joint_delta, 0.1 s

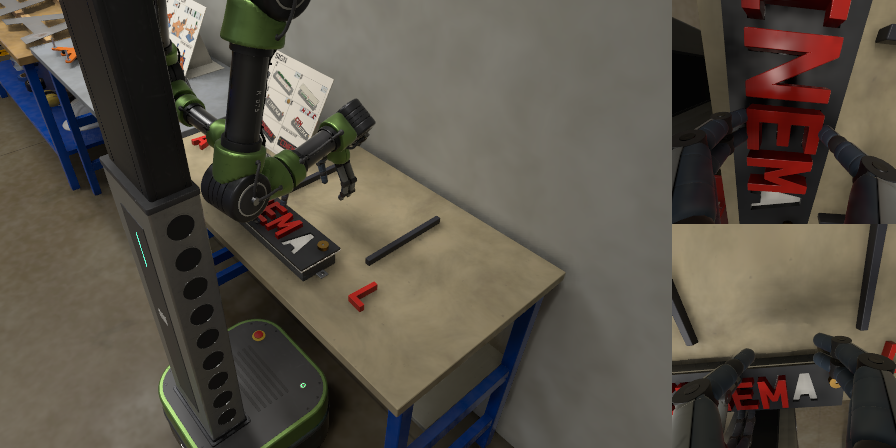R joints -8 -24 121 40 -90 101, 305 -116 144, 0 1 -100, 0 -100 -1, 64, tips 0 -41 145, 12 40 147, -12 40 147. L joints -86 -22 108 -40 -86 -91, 164 -11 72, -1 2 -100, 100 1 -1, 74, tips 0 46 145, 12 -45 147, -12 -45 147. Torso joints 826. Base. Camera -412 -993 961, 49 59 -64, 77 -64 0

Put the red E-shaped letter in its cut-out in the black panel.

R534501505501490497501t500500500i500500500m500500500 L500500500499500500486t500496500i500504500m500504500 B500500500
